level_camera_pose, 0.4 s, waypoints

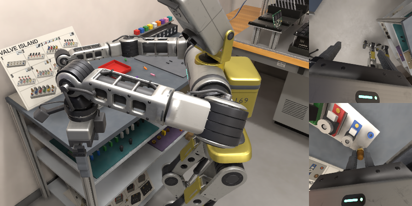R -380 732 1042, 0 100 0, 11 0 -99, 21. L -152 488 469, 0 100 0, 0 0 100, 110. Base. Camera 805, 0 59 81, 100 -1 0
R405683510500600500511500401021 L462622367500600500500500600110 B500500500

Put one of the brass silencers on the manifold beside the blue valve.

R405688510500600500489500401015
